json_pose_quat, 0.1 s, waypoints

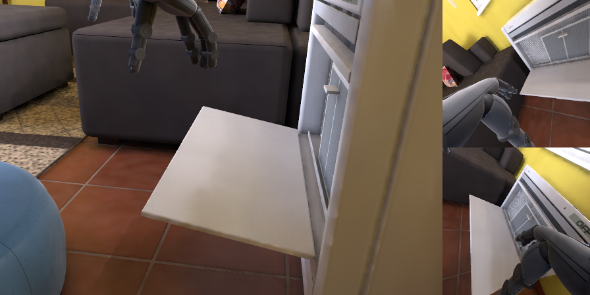R 432 -250 464, 0 0 -100, 100 0 0, 96, tips 17 -13 122, 29 106 124, 6 107 125, -18 107 121. L 506 104 500, 0 0 -100, -100 0 0, 96, tips 17 13 122, 29 -106 123, 6 -107 125, -18 -107 121. Camera 116 -789 587, 57 72 -40, 79 -61 4
{"right": {"position": [0.432, -0.250, 0.464], "rotation": [0.001, -0.707, -0.707, 0.000], "gripper": 0.096, "thumb": [0.017, -0.013, 0.122], "index": [0.029, 0.106, 0.124], "middle": [0.006, 0.107, 0.125], "ring": [-0.018, 0.107, 0.121]}, "left": {"position": [0.506, 0.104, 0.500], "rotation": [0.000, -0.707, 0.707, 0.001], "gripper": 0.096, "thumb": [0.017, 0.013, 0.122], "index": [0.029, -0.106, 0.123], "middle": [0.006, -0.107, 0.125], "ring": [-0.018, -0.107, 0.121]}}

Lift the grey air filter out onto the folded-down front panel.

{}
